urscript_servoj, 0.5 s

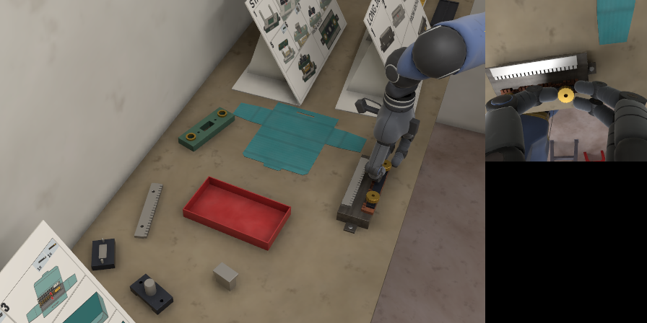R joints 147 46 -111 128 -85 43 -111, 527 -231 45, 0 1 -100, 14 -99 -1, 25, tips 0 -25 159, 15 23 160, -15 23 160. Torso joints 235. Base. Camera 86 670 987, 50 -52 -69, -73 -69 -1
servoj([2.5592, 0.8011, -1.9291, 2.2263, -1.4797, 0.7509, -1.9437])
rq_move(213)
set_thumb([0.000, -0.025, 0.159])
set_index([0.015, 0.023, 0.160])
set_middle([-0.015, 0.023, 0.160])
set_torso([0.235])
set_base([0.000, 0.000, 0.0000])

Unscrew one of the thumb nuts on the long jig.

servoj([2.5587, 0.8012, -1.9270, 2.2279, -1.4798, 0.7492, -1.3386])
rq_move(214)
set_thumb([0.000, -0.024, 0.159])
set_index([0.015, 0.022, 0.160])
